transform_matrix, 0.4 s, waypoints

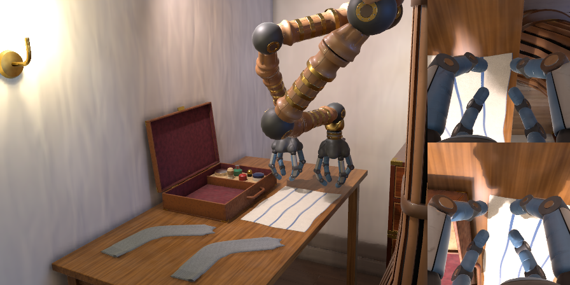R 455 -261 846, 0 0 -100, -66 75 0, 55, tips 0 -37 179, 38 0 179, 0 38 179, -38 0 179. L 255 -230 846, 0 1 -100, -81 -59 -1, 56, tips 0 38 179, 37 0 179, 0 -38 179, -38 0 179. Base. Camera -35 1590 1484, 40 -88 -25, -92 -40 -5
right matrix: -0.754 -0.657 -0.001 0.455 -0.657 0.754 0.002 -0.261 0.000 0.002 -1.000 0.846; gripper: 0.055; thumb: 0.000 -0.037 0.179; index: 0.038 0.000 0.179; middle: 0.000 0.038 0.179; ring: -0.038 0.000 0.179
left matrix: 0.588 -0.809 0.003 0.255 -0.809 -0.588 0.005 -0.230 -0.003 -0.005 -1.000 0.846; gripper: 0.056; thumb: 0.000 0.038 0.179; index: 0.037 0.000 0.179; middle: 0.000 -0.038 0.179; ring: -0.038 0.000 0.179
base: 0.000 0.000 0.000

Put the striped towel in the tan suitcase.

right matrix: -0.754 -0.657 0.003 0.454 -0.657 0.754 0.000 -0.263 -0.002 -0.002 -1.000 0.799; gripper: 0.056
left matrix: 0.588 -0.809 0.003 0.251 -0.809 -0.588 0.002 -0.231 0.000 -0.004 -1.000 0.799; index: 0.038 0.000 0.179; middle: 0.000 -0.037 0.179
